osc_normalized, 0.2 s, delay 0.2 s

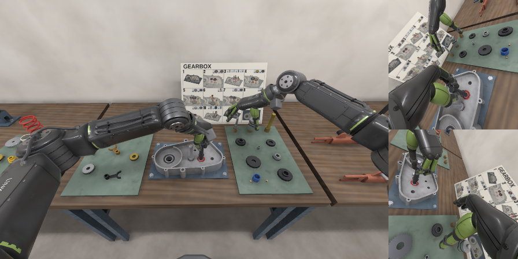R 585 -197 122, 0 0 -100, 49 87 0, 96, tips 15 -12 123, 21 106 124, 4 106 125, -13 107 122, -28 104 102. L 482 -31 103, -2 -1 -100, -77 63 1, 8, tips 14 -33 124, 24 -54 125, 6 -57 125, -10 -43 56, -22 -42 51. Base. Head 0 43. Camera 106 -1 536, 73 0 -68, 0 -100 0

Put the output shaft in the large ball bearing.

[0.000, 0.000, 0.000, 0.000, 0.000, 0.000, -1.00, 0.000, 0.000, 0.000, 0.000, 0.000, 0.000, 0.000, 0.000, 0.000, 0.000, 0.000, 0.000, 0.000, 0.000, 0.000, 0.000, 0.000, -0.019, 0.000, 0.000, 0.000, 1.00, 0.009, -0.001, -0.001, 0.000, 0.000, 0.000, 0.000, 0.000, 0.000, 0.000, 0.000, 0.000, 0.000, 0.000, 0.000, 0.000, 0.000, 0.000, 0.000, 0.000]
